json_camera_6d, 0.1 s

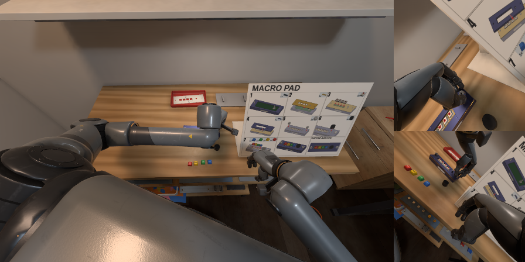R 213 147 554, 1 60 80, -16 -79 60, 31, tips 17 23 123, 26 71 125, 6 71 125, -13 40 67. L 94 -12 668, 0 56 83, -40 76 -51, 15, tips 16 -31 123, 25 -63 125, 6 -63 125, -13 -40 67. Head 22 56. Camera 596, 0 -56 -83
{"right": {"position": [0.213, 0.147, 0.554], "rotation": [-0.987, 0.134, -0.089, -0.160, -0.787, 0.596], "gripper": 0.031, "thumb": [0.017, 0.023, 0.123], "index": [0.026, 0.071, 0.125], "middle": [0.006, 0.071, 0.125], "ring": [-0.013, 0.040, 0.067]}, "left": {"position": [0.094, -0.012, 0.668], "rotation": [0.918, 0.327, -0.224, -0.397, 0.762, -0.511], "gripper": 0.015, "thumb": [0.016, -0.031, 0.123], "index": [0.025, -0.063, 0.125], "middle": [0.006, -0.063, 0.125], "ring": [-0.013, -0.040, 0.067]}, "head": [0.382, 0.978]}

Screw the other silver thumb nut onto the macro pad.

{"right": {"position": [0.213, 0.147, 0.555], "rotation": [-0.987, 0.134, -0.089, -0.160, -0.787, 0.596], "gripper": 0.031, "thumb": [0.017, 0.023, 0.124], "index": [0.026, 0.070, 0.125], "middle": [0.006, 0.070, 0.125], "ring": [-0.013, 0.040, 0.066]}, "left": {"position": [0.094, -0.009, 0.670], "rotation": [0.971, 0.196, -0.138, -0.240, 0.806, -0.542], "gripper": 0.016, "thumb": [0.016, -0.031, 0.123], "index": [0.025, -0.063, 0.125], "middle": [0.006, -0.062, 0.124], "ring": [-0.013, -0.040, 0.066]}, "head": [0.382, 0.978]}
